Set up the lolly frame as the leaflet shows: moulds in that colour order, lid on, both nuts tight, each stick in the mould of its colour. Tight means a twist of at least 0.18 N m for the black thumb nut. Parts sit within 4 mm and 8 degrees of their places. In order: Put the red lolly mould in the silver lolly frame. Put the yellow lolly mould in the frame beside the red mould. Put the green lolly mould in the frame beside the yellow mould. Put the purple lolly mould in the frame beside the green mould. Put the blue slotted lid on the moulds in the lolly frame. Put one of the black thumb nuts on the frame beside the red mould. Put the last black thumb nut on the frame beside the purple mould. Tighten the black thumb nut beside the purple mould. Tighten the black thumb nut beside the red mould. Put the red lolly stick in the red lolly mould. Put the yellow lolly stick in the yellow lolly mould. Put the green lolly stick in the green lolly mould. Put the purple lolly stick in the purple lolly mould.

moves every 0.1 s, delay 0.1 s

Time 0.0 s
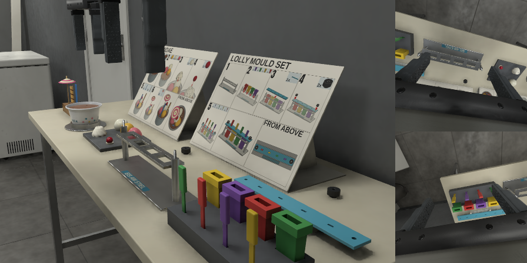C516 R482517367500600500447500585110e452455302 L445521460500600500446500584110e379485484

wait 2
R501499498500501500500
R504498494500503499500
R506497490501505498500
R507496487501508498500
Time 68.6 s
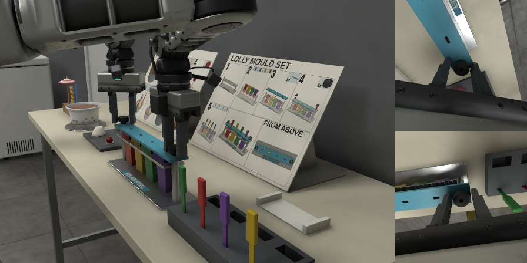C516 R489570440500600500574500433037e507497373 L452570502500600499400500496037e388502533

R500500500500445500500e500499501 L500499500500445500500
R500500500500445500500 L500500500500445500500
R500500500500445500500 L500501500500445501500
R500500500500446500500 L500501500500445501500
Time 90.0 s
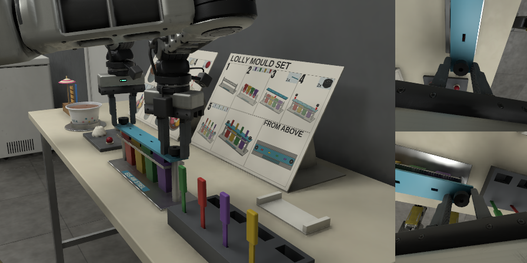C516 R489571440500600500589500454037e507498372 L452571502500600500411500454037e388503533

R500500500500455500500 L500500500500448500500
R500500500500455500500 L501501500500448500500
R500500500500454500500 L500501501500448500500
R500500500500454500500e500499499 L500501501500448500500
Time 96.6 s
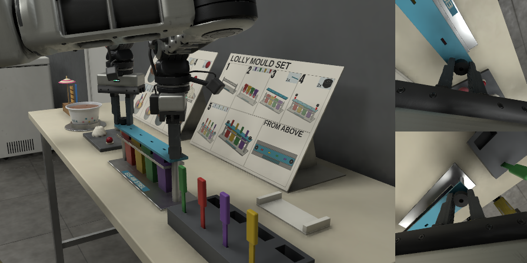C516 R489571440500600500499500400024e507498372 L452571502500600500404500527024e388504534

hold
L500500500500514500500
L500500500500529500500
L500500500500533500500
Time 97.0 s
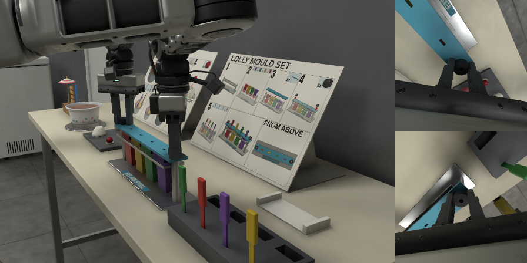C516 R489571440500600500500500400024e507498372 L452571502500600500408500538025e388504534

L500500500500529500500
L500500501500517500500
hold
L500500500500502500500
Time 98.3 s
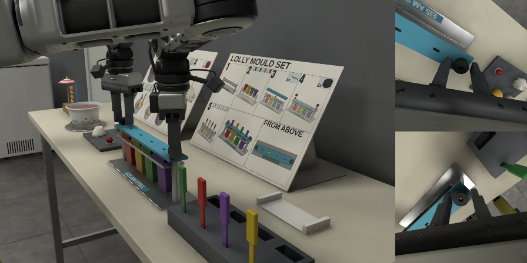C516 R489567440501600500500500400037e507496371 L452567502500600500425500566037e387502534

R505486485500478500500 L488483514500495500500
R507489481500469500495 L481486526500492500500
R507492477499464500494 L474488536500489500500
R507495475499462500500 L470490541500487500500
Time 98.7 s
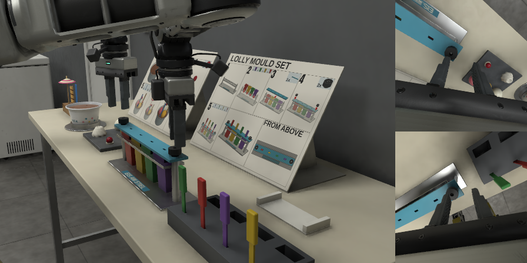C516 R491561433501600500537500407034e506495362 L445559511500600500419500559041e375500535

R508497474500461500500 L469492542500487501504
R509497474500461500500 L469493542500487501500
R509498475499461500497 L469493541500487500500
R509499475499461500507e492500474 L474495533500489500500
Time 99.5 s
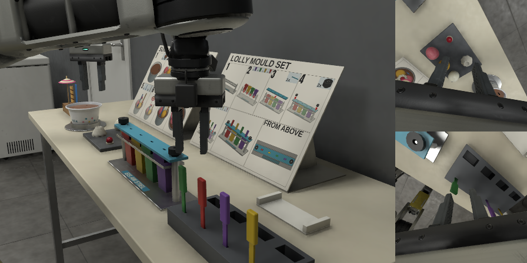C516 R499560410501600500600499498031e500498337 L425554538500600500406500533046e352502533

R508504476499462500497 L500500500500500500497
R506504480499469500507
R505504485500477500500
R503502492500488500500
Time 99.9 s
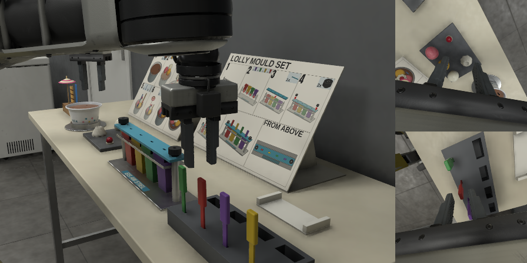C516 R502562401501600500588500547028e496501328 L424554538501600500405501533046e352502533

R501501498
hold
hold
hold
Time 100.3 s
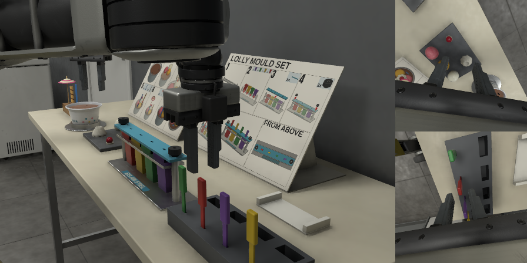C516 R503562399501600500585500553028e495501328 L424554538500600500405501533046e352502533

hold
R499507500
R499514500
R499517499
R499517499
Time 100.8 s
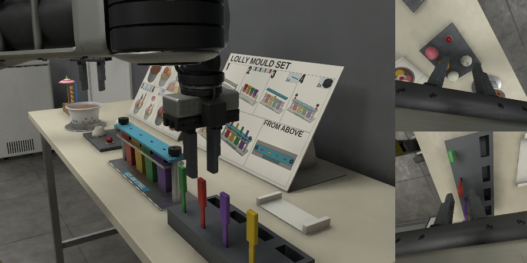C516 R502566399501600500585500553028e496502328 L424554538500600500405501533046e352502533

R500515499
R500512500500500501500
R500507500
hold
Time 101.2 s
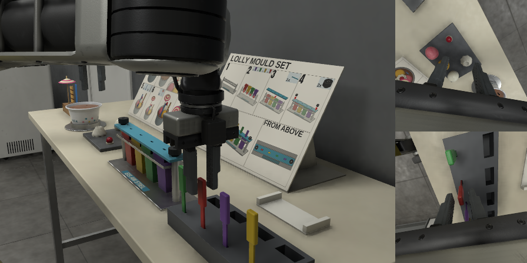C516 R502572399500600500585500553028e496504329 L424554538500600500405501533046e352502533

R500500500
R500500500500500500472
hold
hold
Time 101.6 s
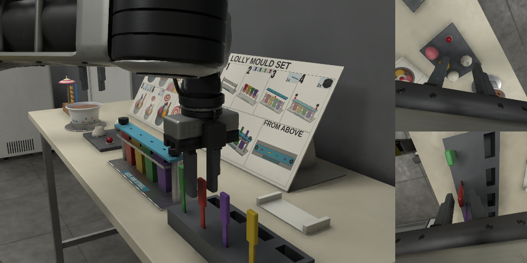C516 R502573399500600500585500553020e496504329 L424554538500600500405501533046e352502533

hold
hold
hold
R499486499
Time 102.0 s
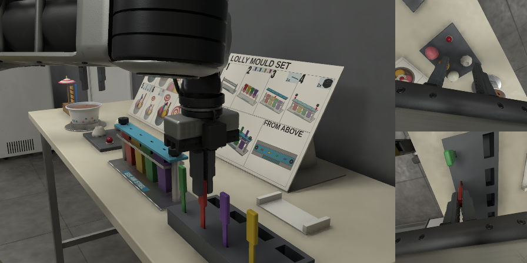C516 R502573399500600500585500553007e496504329 L424554538500600500405501533046e352502533

R499471499
R500462500
R499459501
R498457506e501484504
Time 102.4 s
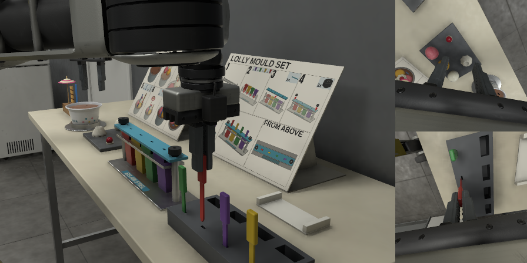C516 R502560399500600500585500553007e495502328 L424554538500600500405501533046e352502533

R494457512
R488462525
R482470537
R479477544
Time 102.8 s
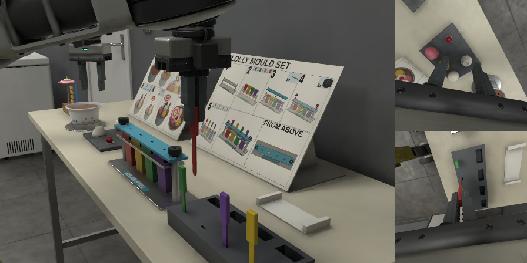C516 R498542407500600500585500553007e497494333 L424554538500600500405501533046e352502533

R478483547e512478549
R478489549501501500500e508479551
R478493549
R477497549
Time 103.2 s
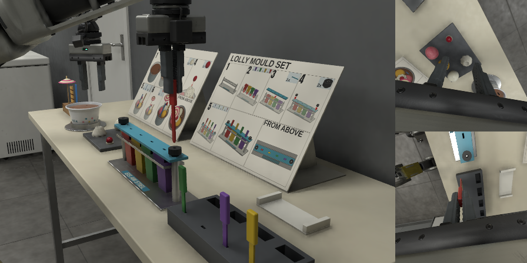C516 R488536428500600499585501552007e503485355 L424554538500600500405501533046e352502533

R477500549
R477503548
R477505548
R477506548e487497551
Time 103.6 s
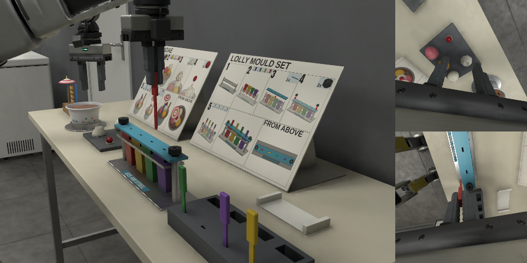C516 R477536452500600499585501552007e501481384 L424554538500600500405500533046e352502533

R477506549
R477507549
R478510549
R479511549
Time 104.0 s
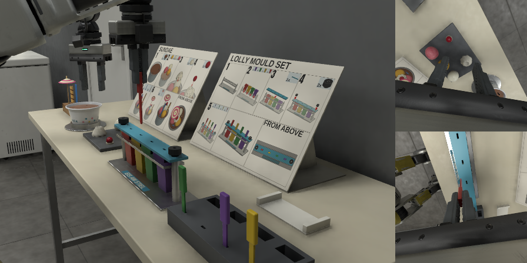C516 R467539471500600499585501552007e495481401 L424554538500600500405500533046e352502533

R480511547
R483510538
R487509527
R494508515
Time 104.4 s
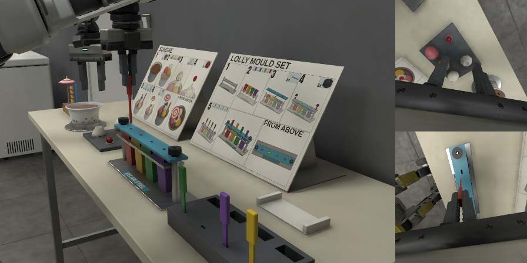C516 R458544490500600499585501552007e481487422 L424554538500600500405501533046e352502533

R499507505
R501506500
R501504500
R500502500
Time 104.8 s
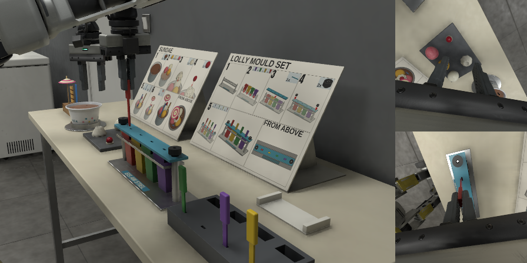C516 R458546491500600500585500552007e480488423 L424554538500600500405501533046e352502533

hold
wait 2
R501501500
R502501500500501499500
R502502501
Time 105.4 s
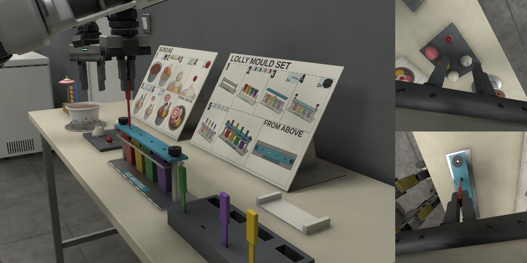C516 R458547491500600500585500552007e480488423 L424554538500600500405501533046e352502533

R500503501
R500504500
R500504499
R500504500
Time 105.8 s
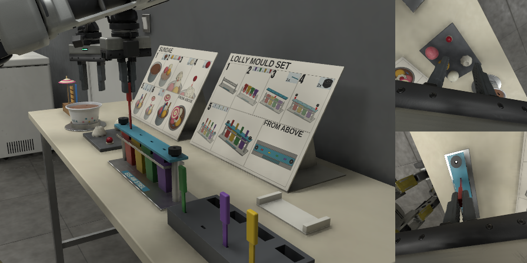C516 R458548492501600500586499551007e480489423 L424554538500600500405501533046e352502533

R500504500
R500503500
hold
hold
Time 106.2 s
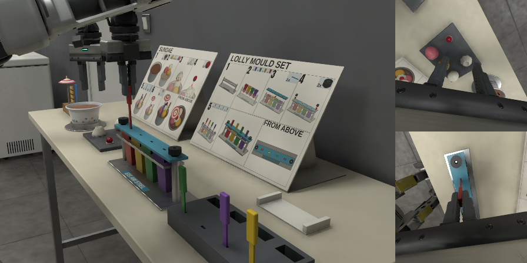C516 R458549491501600500586499551007e480490423 L424554538500600500405501533046e352502533

hold
R500513500
R500526500
R500531500
R500529500
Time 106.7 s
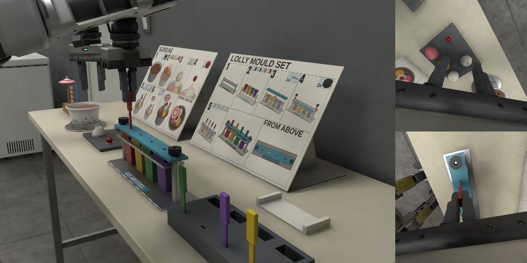C516 R458557491501600500586500551007e481494424 L424554538500600500405501533046e352502533

R500522499
R499514499
R500507500
hold
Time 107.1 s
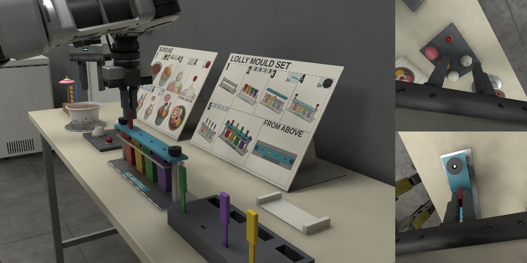C516 R458565491501600500586499551007e481497424 L424554538500600500405501533046e352502533

hold
R500500500
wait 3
R500500500500500500517
hold
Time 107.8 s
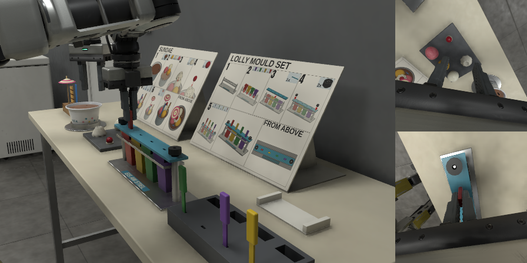C516 R458565491501600500586499551007e481497424 L424554538500600500405501533046e352502533

hold
hold
hold
R500490501
R500478500
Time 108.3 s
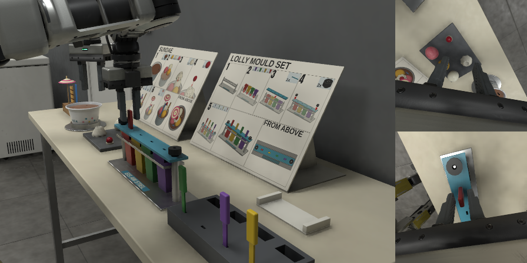C516 R458565491501600500586500551024e481497424 L424554538500600500405501533046e352502533

R502476495
R506482487
R513489474
R519493461500500501504
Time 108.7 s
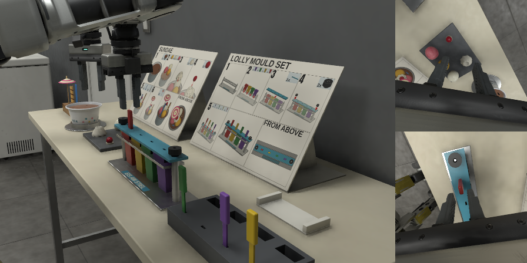C516 R459556489501600500586499551024e483493421 L424554538501600500405501533046e352502533

R522496455
R523499454499500500497
R523502455499500500500
R523503455
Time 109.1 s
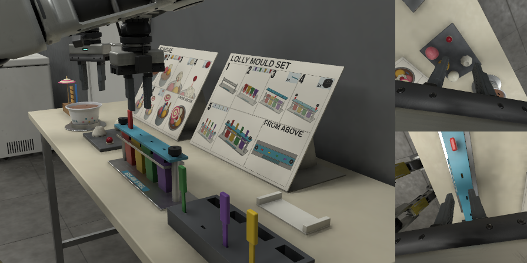C516 R468554471500600500586499551025e496489404 L425554538501600500405501533046e352502533

R524503454
R524503453e513498452
R524503453
R524503454499500500504
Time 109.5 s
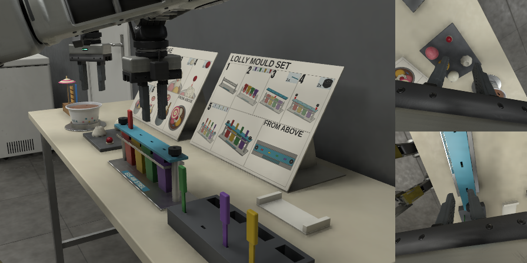C516 R479555450500600500586500551025e504489384 L424554538501600500405501533046e352502533

R524505454
R524505454500500500497
R523505454
R522504455
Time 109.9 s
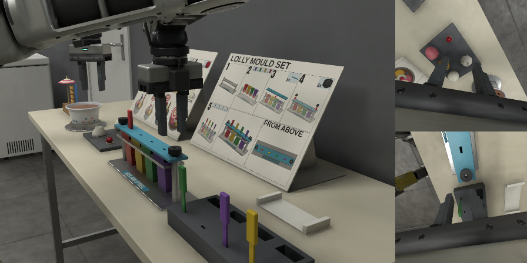C516 R491557428500600501586500551026e505493354 L424554538501600500405501533046e352502533

R522503454e487507452
R522504453e483507452
R522504453
R521505452499500500505
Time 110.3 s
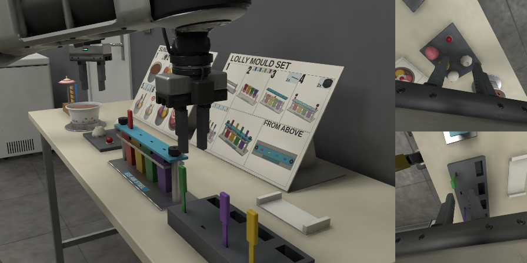C516 R501559407500600501586500551026e498497333 L424554538501600500405501533046e352502533

R522504452
R524503452499500500496
R524503453
R522503455
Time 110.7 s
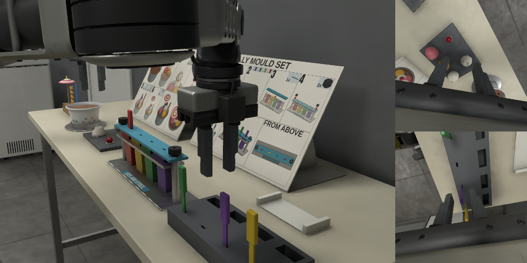C516 R510561389500600500586500551027e489502320 L424554538501600500405501533046e352502533

R519503462
R515502471
R509501483
R503500494500500500504
